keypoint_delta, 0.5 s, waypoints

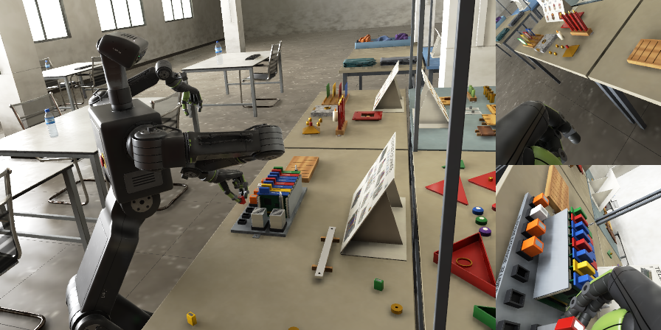R -89 635 1325, 42 90 -13, 63 -19 75, 9, tips 15 35 124, 24 59 125, 6 59 125, -10 42 56, -22 42 51. L -281 420 1790, 0 100 -1, -69 0 -72, 35, tips 15 -12 124, 15 -81 126, 6 -43 74, -10 -41 66, -22 -39 59. Base. Camera 756, -4 36 93, 100 10 0

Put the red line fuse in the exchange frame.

R497545531522495548498497542t501516494i498491497m500492496r500499501l500500500 L500500499504499504498499497t500500500m500500500r500500500l500500500 B500500500
